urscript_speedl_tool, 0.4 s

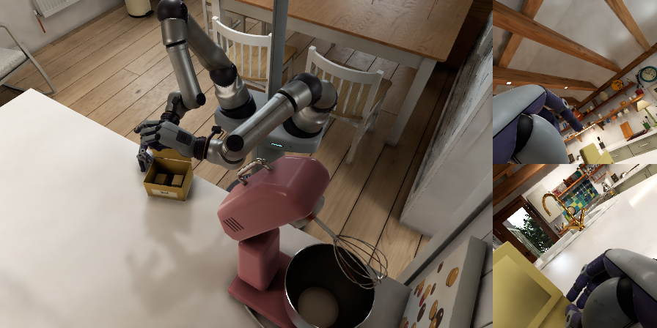R -284 854 712, 30 24 -92, -95 1 -30, 5, tips 19 49 129, 24 71 135, 6 71 135, -17 108 135. L -284 710 668, -87 45 18, 47 88 4, 23, tips 16 -19 137, 25 -82 139, 5 -36 99, -11 -31 88. Camera 902, 0 78 63, 100 0 0

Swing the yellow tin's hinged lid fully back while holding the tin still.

speedl(in_tool([0.007, -0.001, -0.022, 0.00, 0.00, 0.00]), a=5) # right
rq_move(196) # right
set_thumb([-0.006, -0.065, 0.020]) # right
set_index([0.005, 0.044, 0.007]) # right
set_middle([0.000, 0.049, 0.008]) # right
set_ring([-0.001, 0.017, -0.006]) # right
speedl(in_tool([-0.008, -0.017, -0.016, 0.00, -0.06, 0.02]), a=5) # left
rq_move(200) # left
set_thumb([0.000, 0.000, 0.000]) # left
set_index([0.000, 0.000, 0.000]) # left
set_middle([0.000, 0.000, 0.000]) # left
set_ring([0.000, 0.000, 0.000]) # left
